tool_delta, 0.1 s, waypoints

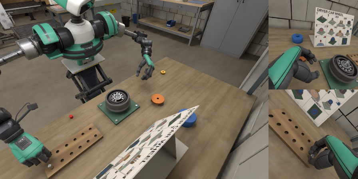R -364 568 218, 0 100 0, 86 0 -52, 7, tips 15 35 124, 24 57 125, 6 56 126, -10 40 66, -21 39 60. L 38 478 637, -54 67 -52, -69 0 72, 28, tips 15 -25 124, 24 -68 125, 6 -68 125, -10 -41 66, -22 -40 60. Base. Camera 1471, 0 68 74, 100 0 0

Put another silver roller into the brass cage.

R501501491500500501499t500499500i500496500m500501500l500500498 L500500500501500499499t500500500i500500500m500501500r500500499l500500500 B500500500
